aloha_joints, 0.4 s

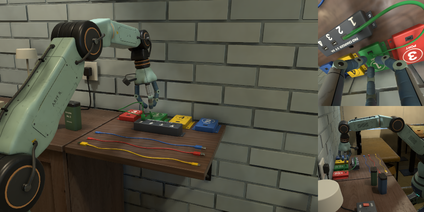R joints 10 26 57 -7 79 -34, 606 -134 879, 4 -17 -98, 90 43 -4, 21, tips 0 -19 146, 16 9 147, -16 9 147. Torso joints 31. Base. Camera -418 -411 1159, 94 22 -26, 23 -97 1
[0.168, 0.459, 0.998, -0.128, 1.374, -0.587, 0.14, 0.000, -0.019, 0.146, 0.016, 0.009, 0.147, -0.016, 0.009, 0.147, 0.031, 0.000, 0.000, 0.000]

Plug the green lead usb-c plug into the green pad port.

[0.130, 0.493, 0.950, -0.205, 1.423, -0.245, 0.14, 0.000, -0.018, 0.147, 0.015, 0.009, 0.147, -0.015, 0.009, 0.147, 0.031, 0.000, 0.000, 0.000]
